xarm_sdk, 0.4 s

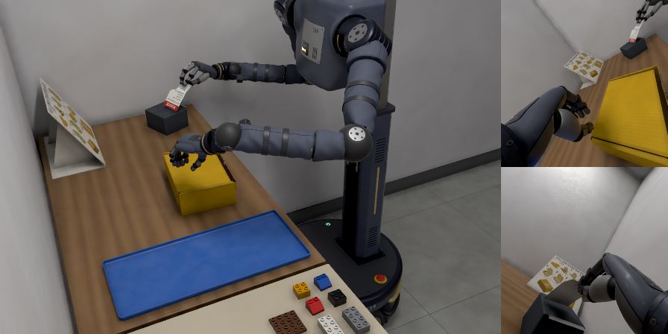R 428 -412 956, 89 17 -43, 42 8 90, 0, tips 14 41 124, 20 50 125, 4 54 125, -12 47 121, -28 50 109. L 603 162 961, 18 -33 -93, -45 81 -38, 16, tips 15 -31 124, 21 -62 126, 4 -62 126, -12 -63 122, -28 -65 109. Base. Camera 941 1440 1733, -32 -79 -52, -91 41 -5
right.set_servo_cartesian([427.9, -412.1, 956.2, 115.6, 0.0, 101.0])
right.set_gripper_position(0)
right.move_thumb(13.9, 41.1, 124.4)
right.move_index(20.4, 50.1, 125.4)
right.move_middle(3.8, 53.7, 125.1)
right.move_ring(-12.0, 46.6, 120.8)
right.move_little(-27.9, 50.1, 109.4)
left.set_servo_cartesian([603.1, 161.9, 960.5, -157.9, -0.4, -151.1])
left.set_gripper_position(140)
left.move_thumb(15.2, -31.3, 124.5)
left.move_index(20.9, -62.1, 125.7)
left.move_middle(4.2, -62.1, 125.8)
left.move_ring(-12.3, -63.3, 121.8)
left.move_little(-27.9, -65.3, 109.3)
base.move(0.0, 0.0, 0.0)

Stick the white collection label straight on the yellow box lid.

right.set_servo_cartesian([437.5, -325.3, 979.5, 115.1, 0.1, 95.7])
right.move_thumb(16.7, 60.8, 116.7)
right.move_index(20.0, 43.2, 122.2)
right.move_middle(4.1, 50.8, 123.6)
right.move_ring(-11.9, 46.5, 120.8)
right.move_little(-27.8, 50.3, 109.4)
left.set_servo_cartesian([603.0, 162.2, 960.4, -157.9, -0.4, -151.1])
left.set_gripper_position(143)
left.move_thumb(15.3, -31.0, 124.5)
left.move_index(20.9, -62.4, 125.7)
left.move_middle(4.2, -62.3, 126.0)
left.move_ring(-12.3, -63.2, 121.8)
left.move_little(-27.8, -65.3, 109.3)
base.move(0.1, 0.0, 0.0)
